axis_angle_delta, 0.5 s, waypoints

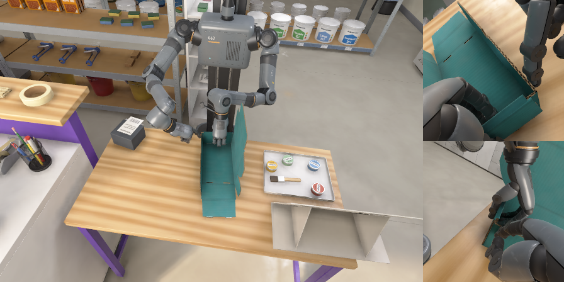R 571 -128 862, -24 -4 -97, -10 100 -1, 0, tips 35 77 95, 30 115 118, 6 40 65, -13 38 59. L 527 18 836, -31 -4 -95, -94 -14 32, 9, tips 16 -35 123, 25 -60 124, 6 -61 122, -14 -60 120. Base. Camera 1391 76 1752, -68 -6 -73, -13 99 3

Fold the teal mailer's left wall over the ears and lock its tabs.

right position: 0.0 0.2 0.1; rotation: 0.94 0.12 0.30 0.3; thumb: 0.0 0.0 0.0; index: 0.0 0.2 -0.1; middle: 0.0 0.0 0.0; ring: 0.0 0.0 0.0
left position: 0.1 -0.2 -0.7; rotation: -0.08 0.99 -0.13 0.4; gripper: 3.4; thumb: 0.1 1.7 0.0; index: 0.1 -1.5 0.0; middle: 0.0 -1.5 0.1; ring: -0.1 -1.4 0.1
base: 0.0 0.0 0.0
